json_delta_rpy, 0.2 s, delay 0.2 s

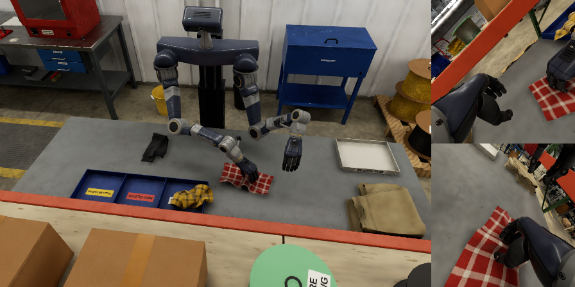R 438 272 19, 1 2 -100, 25 97 2, 33, tips 15 23 124, 21 71 126, 4 71 125, -13 72 122, -27 74 110. L 459 445 156, 16 -3 -99, -97 20 -16, 40, tips 15 -20 125, 21 -75 126, 4 -75 125, -13 -75 122, -28 -77 110. Base. Camera 1391 246 1183, -71 -11 -70, -13 99 -2

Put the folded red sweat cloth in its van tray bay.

{"right": {"position": {"x": 0.3, "y": -0.1, "z": -2.3}}}
